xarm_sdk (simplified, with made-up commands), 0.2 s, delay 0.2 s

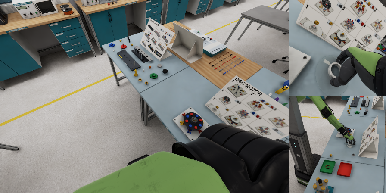R 93 -602 19, 0 0 -100, 9 -100 0, 61, tips 15 9 124, 24 85 125, 6 86 125, -10 40 66. Base. Head -22 56. Camera 116 -27 815, 52 -21 -83, -38 -93 0
arm.set_servo_cartesian([92.8, -602.2, 18.6, -180.0, -0.1, 5.3])
arm.set_gripper_position(541)
arm.move_thumb(14.8, 9.1, 124.2)
arm.move_index(23.8, 84.7, 125.3)
arm.move_middle(6.2, 85.6, 125.1)
arm.move_ring(-10.0, 39.8, 66.2)
base.move(0.0, 0.0, 0.0)
head.move(-22.0, 56.0)

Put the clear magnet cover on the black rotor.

arm.set_servo_cartesian([92.7, -602.0, 18.1, -179.9, -0.2, 5.3])
arm.set_gripper_position(466)
arm.move_thumb(14.9, 9.8, 124.2)
arm.move_index(23.8, 76.5, 125.3)
arm.move_middle(6.2, 77.7, 125.1)
arm.move_ring(-10.0, 40.2, 65.8)
head.move(-22.2, 56.0)
